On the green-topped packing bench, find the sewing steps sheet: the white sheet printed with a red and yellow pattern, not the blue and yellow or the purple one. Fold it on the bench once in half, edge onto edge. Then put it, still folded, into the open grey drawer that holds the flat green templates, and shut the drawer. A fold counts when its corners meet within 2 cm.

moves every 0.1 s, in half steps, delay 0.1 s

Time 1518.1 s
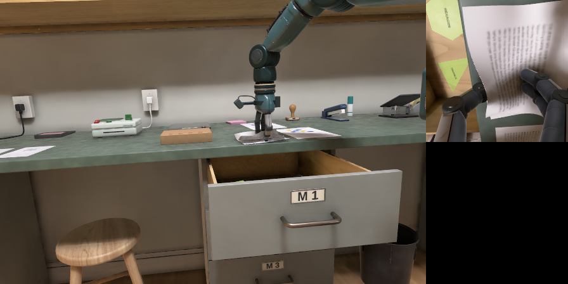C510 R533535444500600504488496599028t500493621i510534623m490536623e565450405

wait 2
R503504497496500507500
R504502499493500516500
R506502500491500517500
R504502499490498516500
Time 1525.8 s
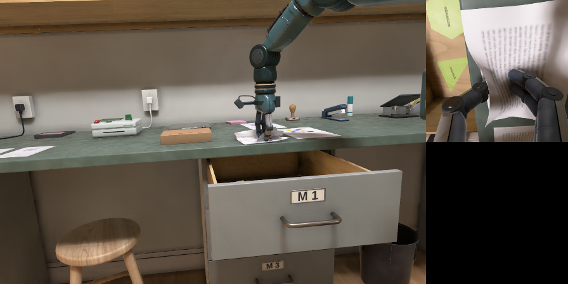C510 R533535444500600504486496599016t500493621i510522623m490523623e566450405

hold
hold
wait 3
Ri500508500m500507500
hold
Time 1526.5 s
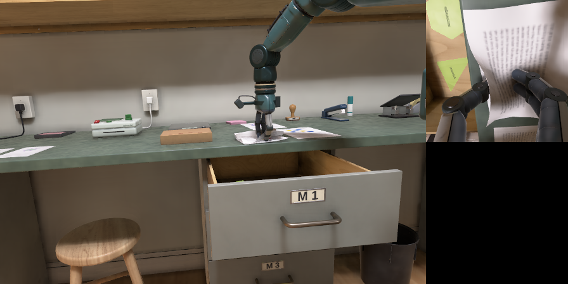C510 R533535444500600504486496599018t500493621i510524623m490526623e566450405

hold
hold
Rm500502500
hold
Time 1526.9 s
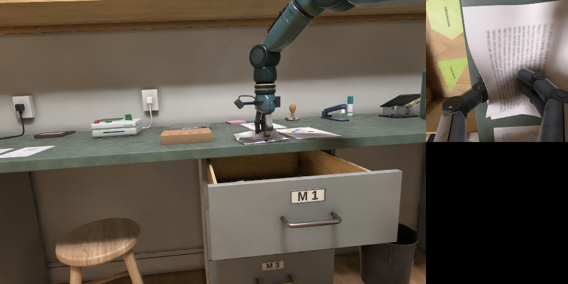C510 R533535444500600504486496599024t500493621i510531623m490532623e566450405

hold
hold
hold
Ri500510500m500509500
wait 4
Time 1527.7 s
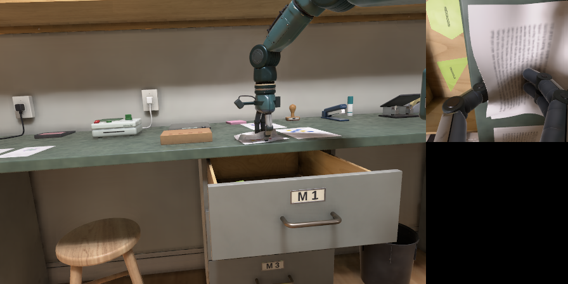C510 R533535444500600504486496599031t500493621i510537623m490539623e566450405

hold
hold
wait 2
Ri500509500m500510500
hold
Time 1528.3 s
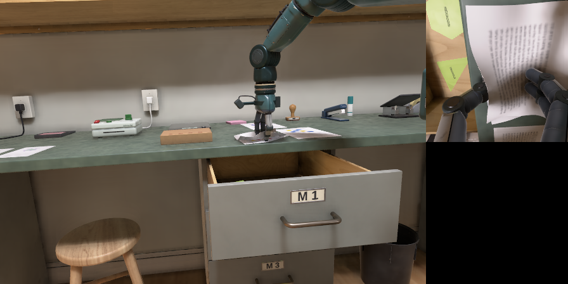C510 R533535444500600504486496599033t500493621i510540623m490540623e566450405

hold
hold
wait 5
Ri500507500m500506500
hold
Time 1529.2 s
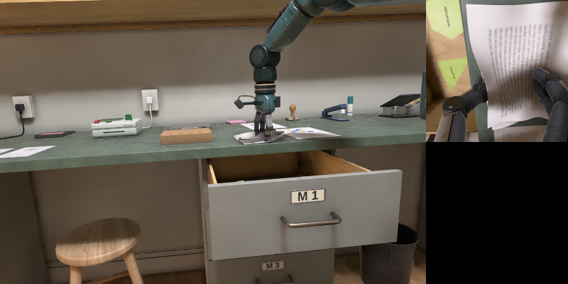C510 R533535444500600504486496599041t500493621i510548623m490549623e566450405

Ri500507500m500506500
Ri500505500m500505500
hold
hold
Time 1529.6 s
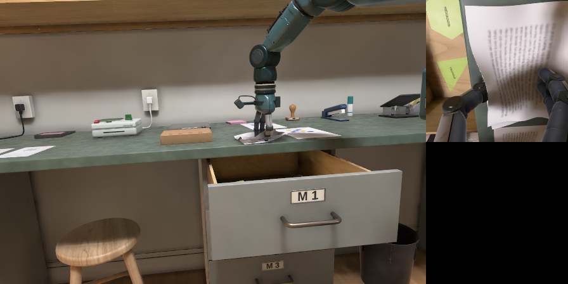C510 R533535445500600504486496599048t500494621i510555623m490556623e566450405

R503504497
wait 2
Ri500494500m500494500
Ri500486502m500487502
Rm500486502
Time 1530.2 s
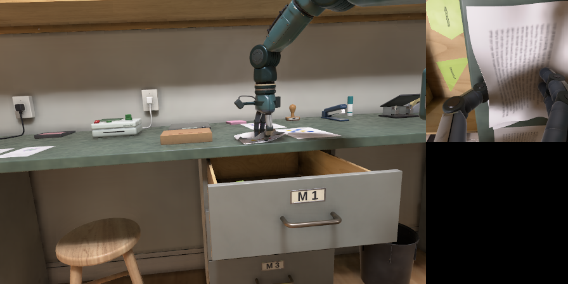C510 R533535444499600504486496599045t500494621i510553624m490554624e566450405

Ri500487500m500487500
Ri500490499m500490499
Ri500491499m500491499
Ri500494499m500494499
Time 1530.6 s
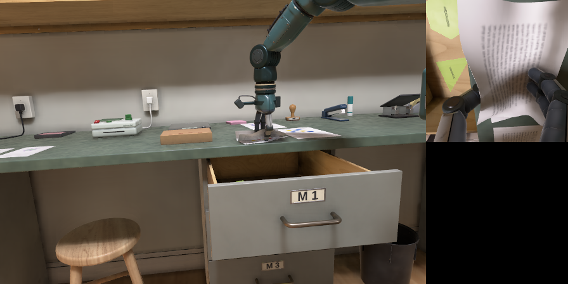C510 R533535445499600504486496599034t500493621i510541624m490541624e566450405

hold
hold
hold
Ri500493500m500492500
Ri500485501m500486501
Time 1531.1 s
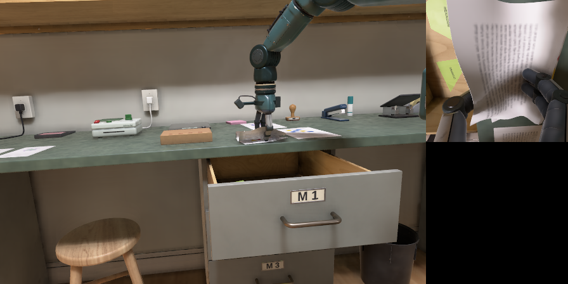C510 R533535444499600504486496599028t500494621i510536623m490536623e566450405

Rm500486501
Ri500487501m500486501
Ri500486500m500486500
Ri500485499m500485499
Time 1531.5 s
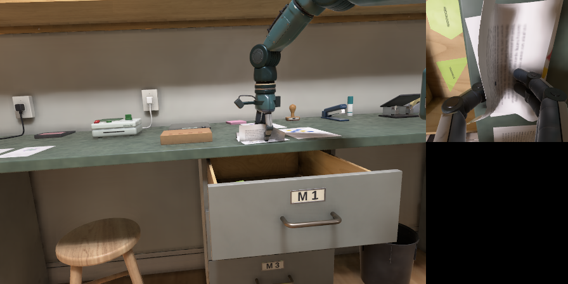C510 R533535445499600504486495599019t500491622i510524624m490525625e566450405

hold
Rm500492499
hold
hold
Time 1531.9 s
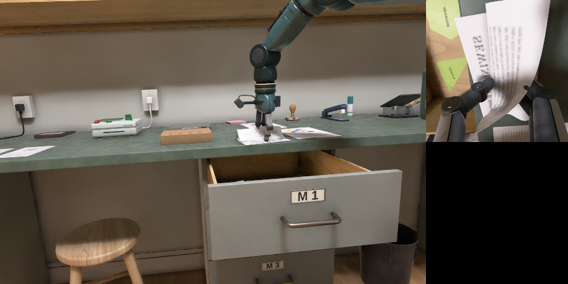C510 R533535445499600505486495599009t500490622i510515624m490512624e566450404

hold
hold
R503508497489502500500
R503506500480500500500
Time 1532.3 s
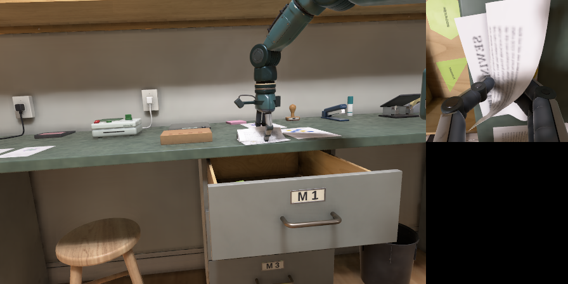C510 R533535445499600504486496599008t500490622i510515624m490510624e566450404

R503506500476498501500
R504506499476500501500
R503506497479500501500
R503506497484500501500
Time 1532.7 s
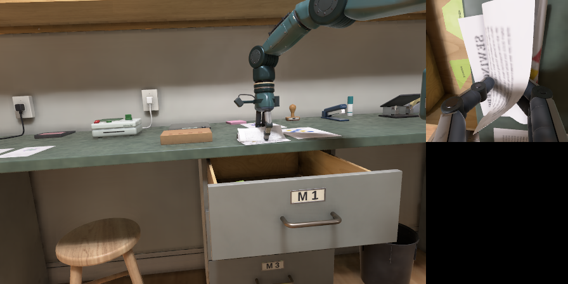C510 R533534445498599488486512598005t500490622i510510623m490510623e567458409

R504506496492500500500
hold
hold
Rt500492500
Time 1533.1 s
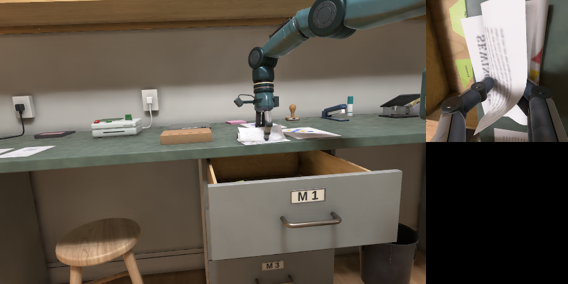C510 R533534445498599483486516598005t500490622i510509623m490509623e567464410

Rt500482500
Rt500472503
Rt500474502
Rt500480500
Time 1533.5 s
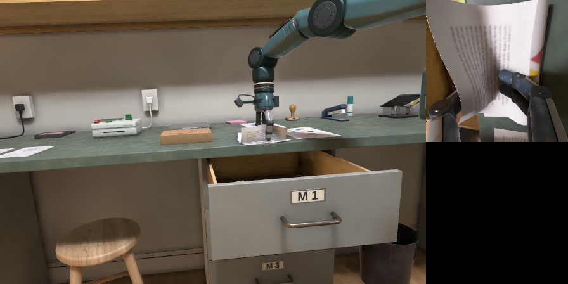C510 R533534445498599483486517598025t500470624i510509623m490508623e567464410

Rt500484499
Rt500488499
Rt500491500
Rt500492499
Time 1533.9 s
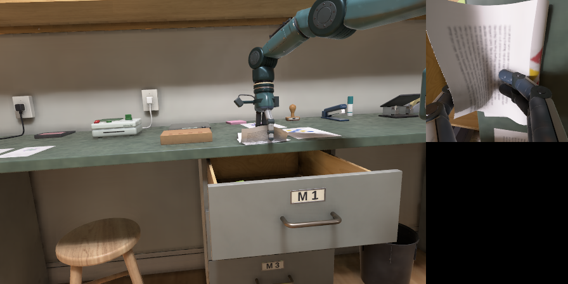C510 R533534445498599483486517598044t500450624i510509623m490508623e567464410

Rt500492499
Rt500492499
Rt500493499
Rt500492498
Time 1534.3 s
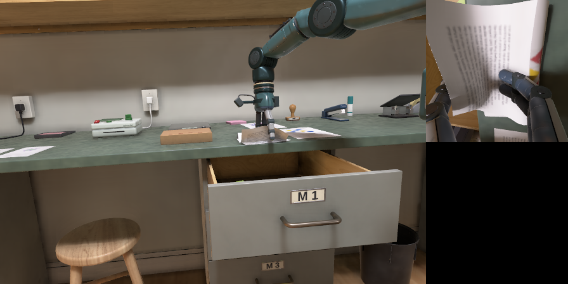C510 R533534445498599483486517598054t500440623i510509623m490508623e567464410

Rt500491497
R501506496504502501500t500491496
R503506494511502500500
R503508492517504497500t500498499
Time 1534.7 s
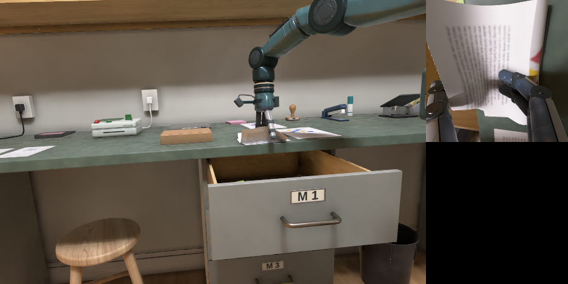C510 R533535445498599486486514598064t500430620i510508623m490508622e567462410

R501508490523506497500t500499499
R501508490525506497500
R501508490523506497500
R501508493514504500500
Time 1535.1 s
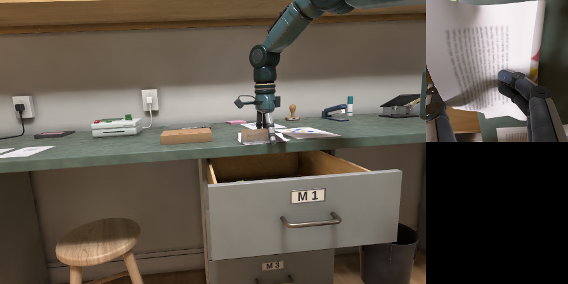C510 R533535444500600503491497600065t500429618i510508623m490508622e566451405

Rt500499500
hold
hold
Rt500502501
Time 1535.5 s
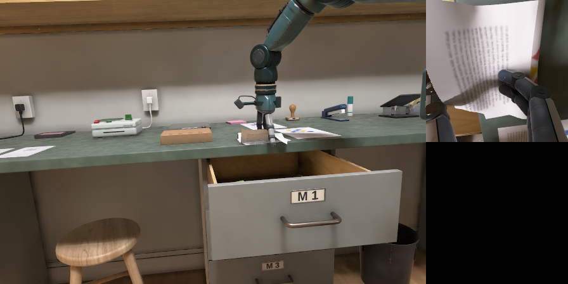C510 R533535444499600507492493599066t500428618i510508623m490508623e565448404

hold
R501508496501500499500t500501500
R501508493508500500500t500499500
R503508489516500501500
R504508487521500502500
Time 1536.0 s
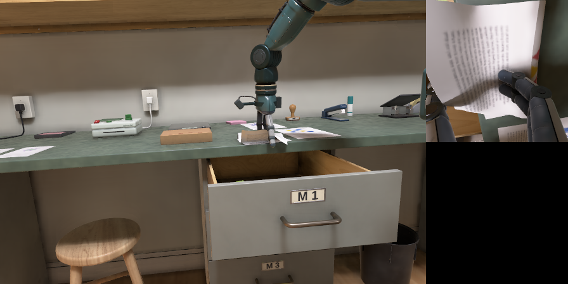C510 R533535444499599512492488599066t500429619i510508623m490509623e565447403

R503510486524500502500
R504510484524500502500
R504510484524500502500
R503510486527500502500
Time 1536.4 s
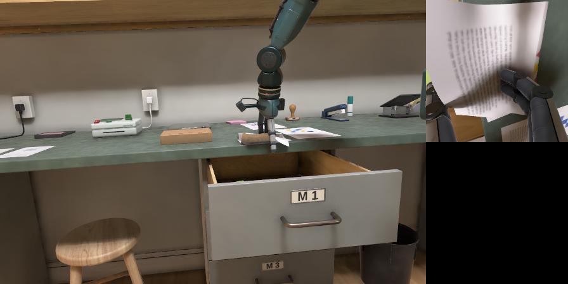C510 R533536442498595530492470595068t500428619i510510623m490511623e563442397

R504510484527500502500
R504510484524500502500
R504510484524500502500
R504510484525500503500
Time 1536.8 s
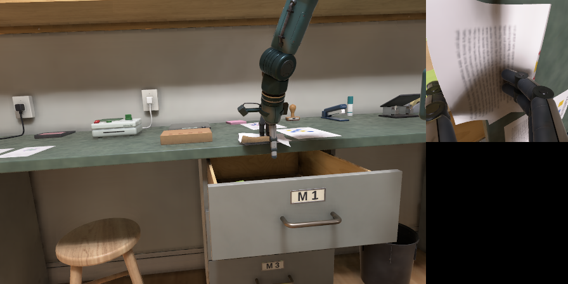C510 R533536440497588548492452587069t500428619i510512624m490512624e559440392

R504502501494500500500
hold
R500502503
hold
